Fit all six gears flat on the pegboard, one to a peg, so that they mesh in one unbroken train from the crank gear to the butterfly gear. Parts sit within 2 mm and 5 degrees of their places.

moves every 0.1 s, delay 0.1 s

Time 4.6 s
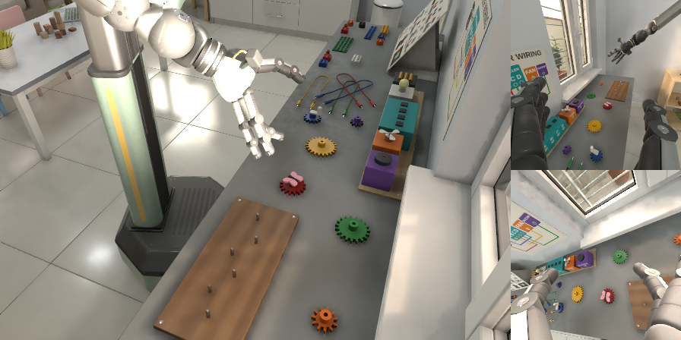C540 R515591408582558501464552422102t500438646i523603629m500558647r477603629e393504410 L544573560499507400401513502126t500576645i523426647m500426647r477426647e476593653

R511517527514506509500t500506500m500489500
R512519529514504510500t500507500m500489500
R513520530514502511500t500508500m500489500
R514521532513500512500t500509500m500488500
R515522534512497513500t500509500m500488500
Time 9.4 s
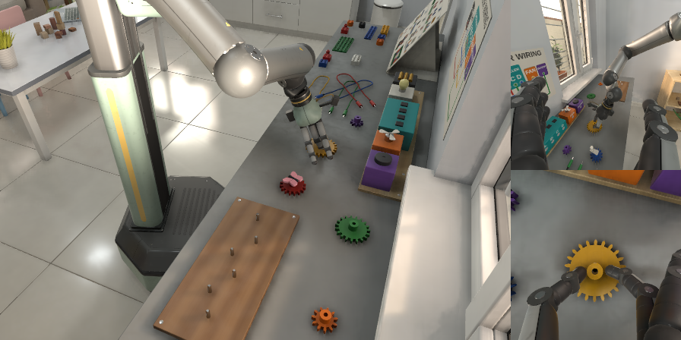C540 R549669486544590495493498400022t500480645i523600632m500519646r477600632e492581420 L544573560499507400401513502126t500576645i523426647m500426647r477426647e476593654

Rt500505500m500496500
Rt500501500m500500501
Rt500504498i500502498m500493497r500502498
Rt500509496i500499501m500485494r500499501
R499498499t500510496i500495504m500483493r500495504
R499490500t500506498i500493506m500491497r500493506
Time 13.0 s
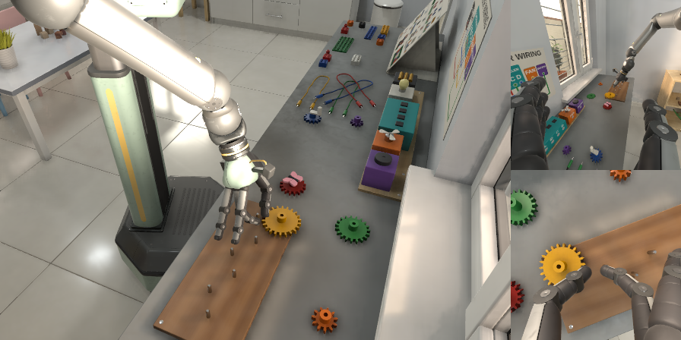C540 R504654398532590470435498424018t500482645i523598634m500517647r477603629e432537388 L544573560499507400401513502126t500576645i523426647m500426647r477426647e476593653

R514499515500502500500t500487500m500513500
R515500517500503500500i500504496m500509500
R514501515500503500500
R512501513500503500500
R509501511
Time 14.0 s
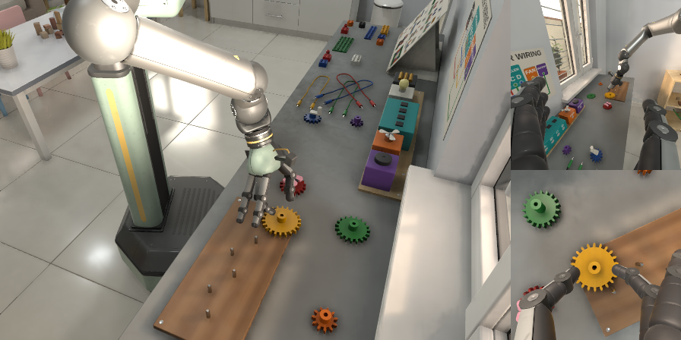C540 R514656409530590468430498428043t500469645i523600632m500530647r477603629e445549389 L544573560499507400401513502126t500576645i523426647m500426647r477426647e476593654

Ri500504497
hold
R499501501t500503500i500503497m500497500
R500506500t500505500m500495500
R500512500t500505500m500495500
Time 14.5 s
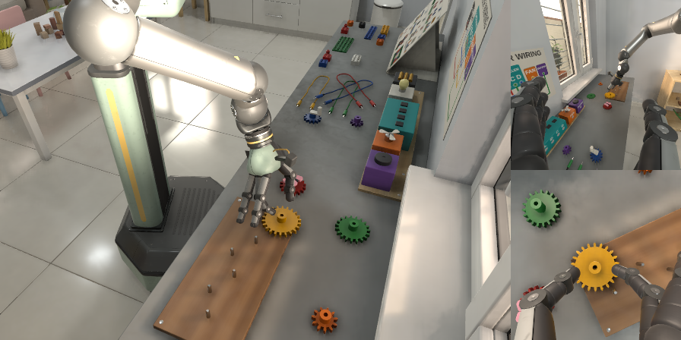C540 R515657409530590468430498428040t500470645i523602629m500528647r477603629e445550389 L544573560499507400401513502126t500576645i523426647m500426647r477426647e476593654

R500517500t500505500m500495500
R499519500t500505500m500495500
R499514500t500505500m500495500
R499508500t500505500m500495500
Rt500505500m500495500
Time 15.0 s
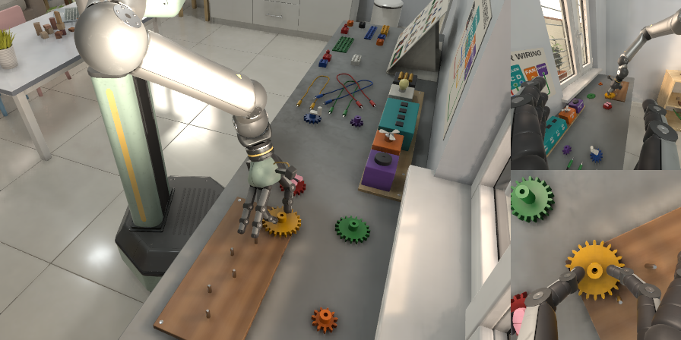C540 R515665409530590468430498428026t500477645i523602629m500521647r477603629e447553390 L544573560499507400401513502126t500576645i523426647m500426647r477426647e476593654

R499500501t500505500m500495500
Rt500505500m500495500
Rt500505500m500495500
Rt500503499m500495498
Rt500507497i500496504m500487495r500497503
Rt500512495i500494505m500481491r500494505
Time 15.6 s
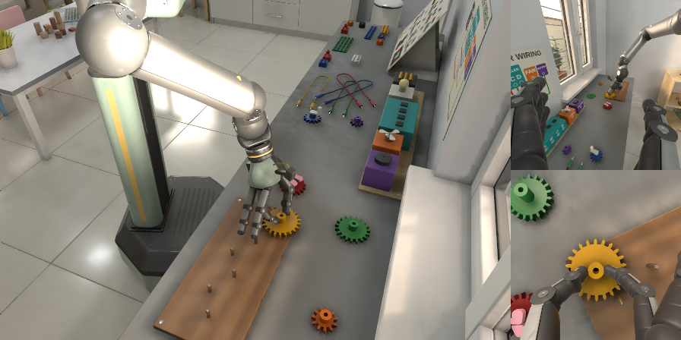C540 R515666409530590468430498428018t500481645i523602629m500517647r477603629e447554390 L544573560499507400401513502126t500576645i523426647m500426647r477426647e476593654

Ri500494505m500481492r500492506
R499497500t500513495i500494505m500480492r500493505
R499490500i500494505r500494505
R497482498500501500500i500493505m500481492r500493504
R491474492500503500500r500493504
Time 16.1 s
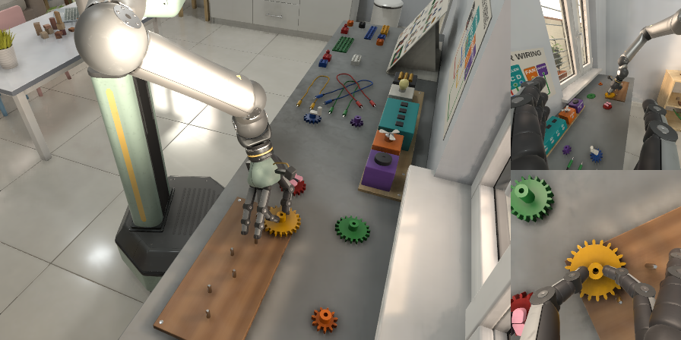C540 R515663409530590468430498428016t500482645i523594636m500515646r477594636e446551389 L544573560499507400401513502126t500576645i523426647m500426647r477426647e476593654

R484474484500505500500r500496503
R476483477500506500500i500496503
R473493474500506500500i500495503r500503498
R476500477500505500500
R482504482500504500500i500499500
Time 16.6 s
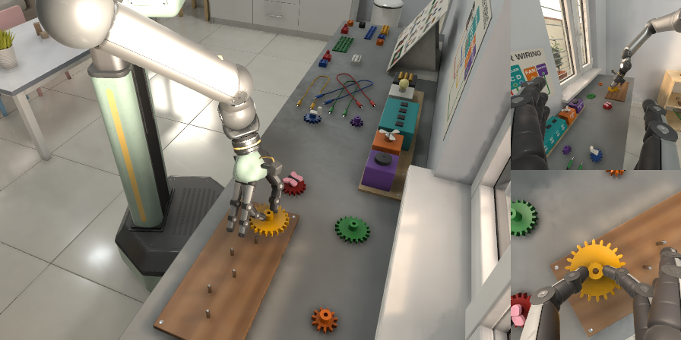C540 R504655398527590465424498436016t500482645i523586642m500515646r477588641e436540388 L544573560499507400401513502126t500576645i523426647m500426647r477426647e476593654

R489507490i500499500r500499500
R494507495i500498501r500498501
Ri500496502r500497501
Ri500496502r500496502
R499499501
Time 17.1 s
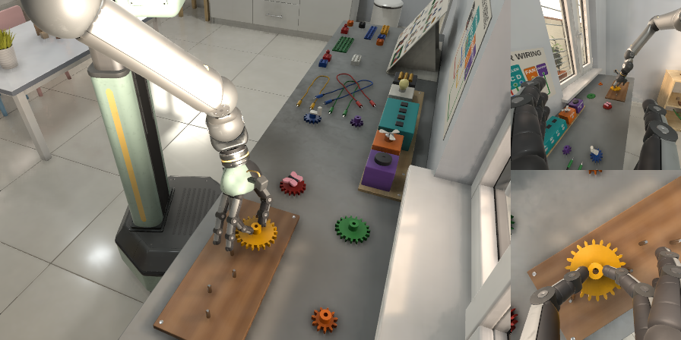C540 R500658394526590465422498437016t500482645i523583643m500515646r477586642e435539388 L544573560499507400401513502126t500576645i523426647m500426647r477426647e476593653

Ri500497501r500495502
hold
Ri500497501r500496502
R499499501r500497501
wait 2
R499499501
R499501501
R500502501499500500500
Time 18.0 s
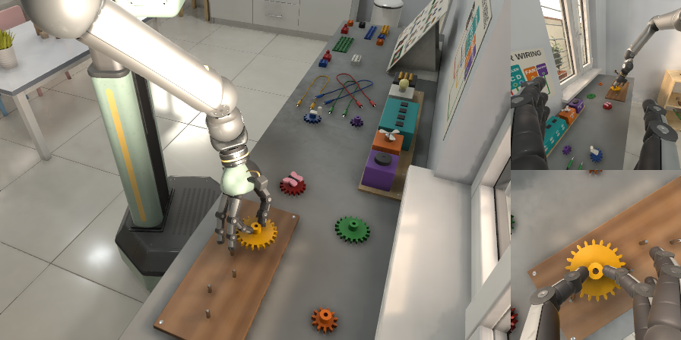C540 R500658394526590465422498437016t500482645i523578645m500515646r477578645e435539388 L544573560499507400401513502126t500576645i523426647m500426647r477426647e476593653

R500503501
R499504501
R499505500
R499504500
R499504501
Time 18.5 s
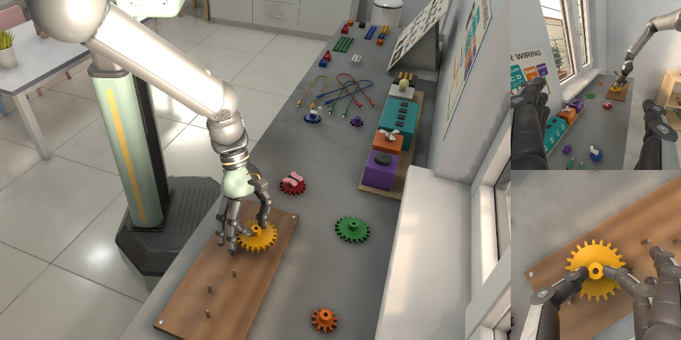C540 R500660394526590464422497437016t500482645i523578645m500515646r477578645e436541388 L544573560499507400401513502126t500576645i523426647m500426647r477426647e476593653

R499504501
R499504501
R499504501
R499505500
R499505500
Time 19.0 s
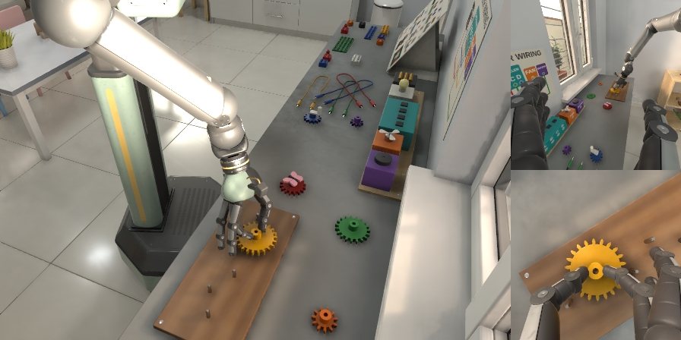C540 R500663394526590464422498437016t500482645i523578645m500515646r477578645e437542388 L544573560499507400401513502126t500576645i523426647m500426647r477426647e476593654

R499504501
R499504501
hold
hold
Rt500512496m500483493
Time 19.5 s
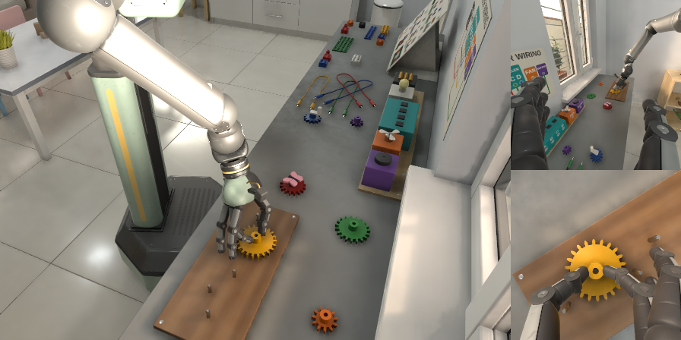C540 R500666394526590464422498437017t500482645i523578645m500516647r477578645e438544388 L544573560499507400401513502126t500576645i523426647m500426647r477426647e476593654

Rt500505498m500492497
Rt500499500m500500501
Rm500501500
Rt500499500
R500498500t500499500m500500499
R500490501t500498500i500502499m500502500r500502499
R502480504t500494500i500506497m500506500r500506497
R509475516500497500500t500491500i500515492m500510500r500515492
R518475529500495500500t500489500i500517490m500511500r500517491
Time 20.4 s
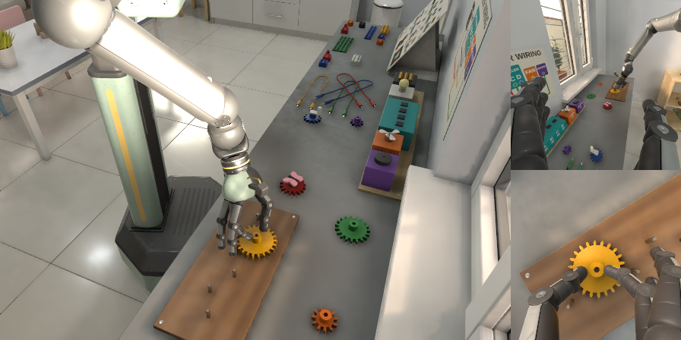C540 R501662395526590464422498437023t500479645i523579644m500519647r477579644e437542388 L544573560499507400401513502126t500576645i523426647m500426647r477426647e476593653

R524481539499493500500t500492500i500516490r500513492
R528488544499492500500i500511492r500511492
R529494545500492499500i500507494
R529497546500491499500i500504496r500508493e538529509
R528499546499491499500r500504497
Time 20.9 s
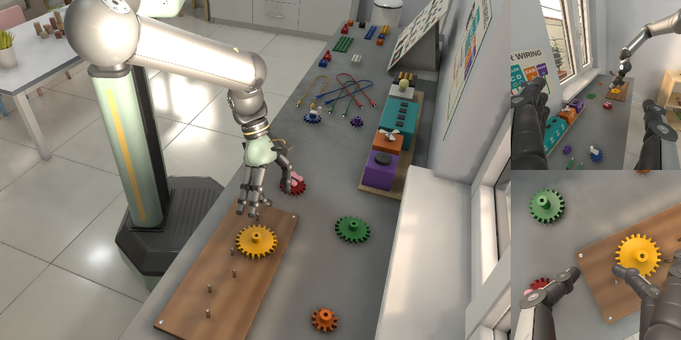C540 R516653418532589468432498427044t500469645i523600632m500530647r477598633e451554390 L544573560499507400401513502126t500576645i523426647m500426647r477426647e476593653

R529498546499492499500i500504496r500504496
R528499546500492500500i500504496
R529499546500492500500r500502498
R529500546500492499500e545519527
R528500546500491499500e547506528
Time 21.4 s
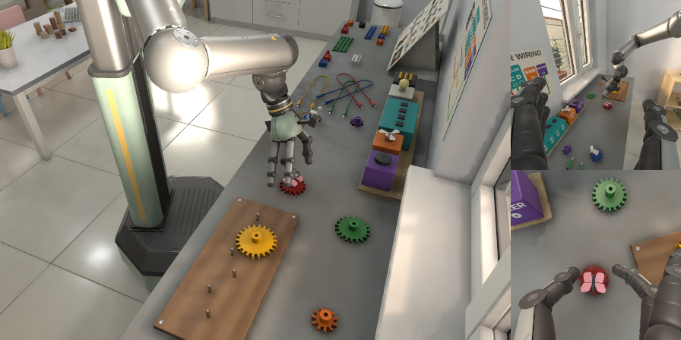C540 R532653443537589474445498417044t500468645i523598633m500530647r477603629e475568401 L544573560499507400401513502126t500576645i523426647m500426647r477426647e476593654

R528499545500491499500i500504496e549496530
R528499545500492500500e549490532
R529499546500492500500e547487536
R529499545499492499500e541489535
R528499545499491499500i500504496e534495536
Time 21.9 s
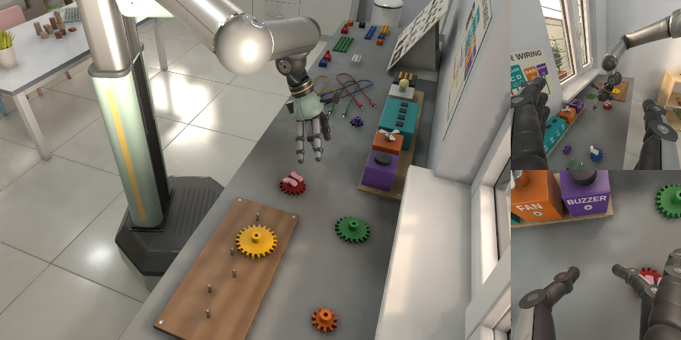C540 R549653468542588479459498409044t500468645i523598633m500530647r477603629e501563419 L544573560499507400401513502126t500576645i523426647m500426647r477426647e476593654

R527499544500491500500e526501534
R528498545501491499500e521505535
R528499545500492499500i500506494e520505535
R528499545500492499500e519503537
R529500546500491499500
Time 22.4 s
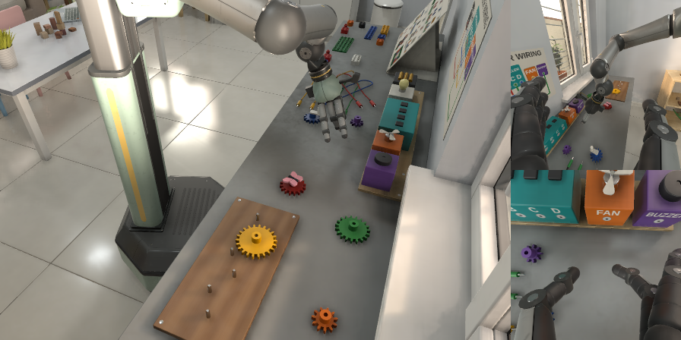C540 R564653491545588485473498404044t500468645i523598633m500530647r477603629e511565435 L544573560499507400401513502126t500576645i523426647m500426647r477426647e476593654

R527501544500491499500i500504496
R526503542501492499500e510506535
R522505535501493499500e506508530
R517508527500494499500
R510509516500496499500
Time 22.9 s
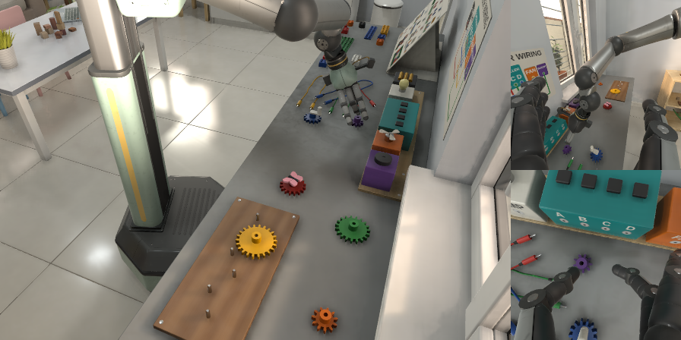C540 R580655516548588493489498401044t500468645i523598633m500530647r477603629e519567457 L544573561499507400401513502126t500576645i523426647m500426647r477426647e476593654

R504510507i500504496
R500506501
R499502499
hold
Ri500504496
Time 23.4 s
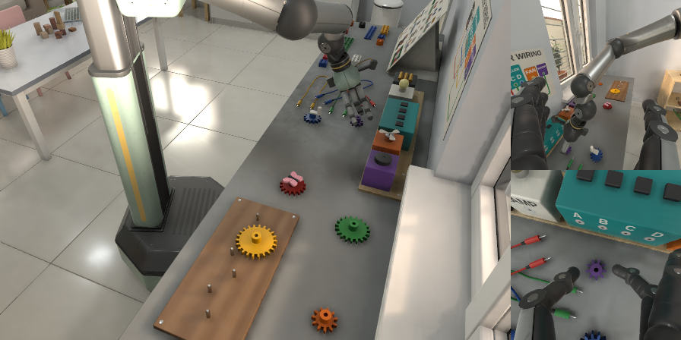C540 R583659519548587494491498400044t500468645i523598633m500530647r477603629e519568460 L544573560499507400401513502126t500576645i523426647m500426647r477426647e476593654

hold
hold
hold
R498499498i500504496
hold
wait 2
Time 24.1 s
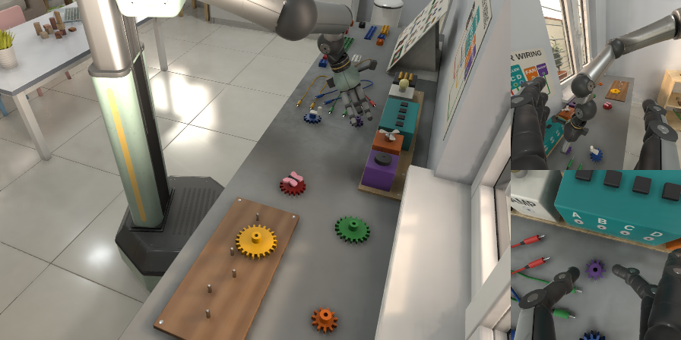C540 R582659519549587494491498400044t500468645i523598634m500530647r477603629e519568459 L544573560499507400401513502126t500576645i523426647m500426647r477426647e476593654

R499505499t500504500i500505496m500496500
R499511500t500505500m500494500
R499516500t500505500
R499518499t500505500m500494500
R498515499t500505500m500494500
R498509500t500505500m500494500
